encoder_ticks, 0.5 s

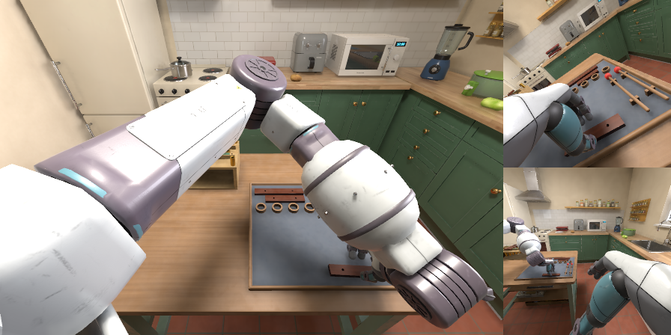R joints 14 58 64 111 116 -102 3, 401 -551 1152, -7 55 -83, 92 35 15, 119, tips 21 -13 152, 30 130 154, 6 130 155. L joints 125 19 -116 121 57 -101 145, 602 6 841, 6 6 -100, -76 -64 -9, 31, tips 22 -32 153, 34 -84 155, 9 -84 155. Torso joints 408. Base. Head 40 38. Camera 212 56 1372, 60 51 -61, 65 -76 0
2203,2705,2772,3312,3372,891,2082,119,21,-13,152,30,130,154,6,130,155,3466,2262,725,3424,2696,896,3702,31,22,-32,153,34,-84,155,9,-84,155,408,0,0,2048,2508,2479

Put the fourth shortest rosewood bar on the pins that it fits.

2203,2706,2772,3311,3372,891,2082,119,21,-13,152,30,130,154,6,130,155,3454,2285,731,3419,2700,949,3674,31,22,-32,153,34,-84,155,9,-84,155,408,0,0,2048,2507,2479
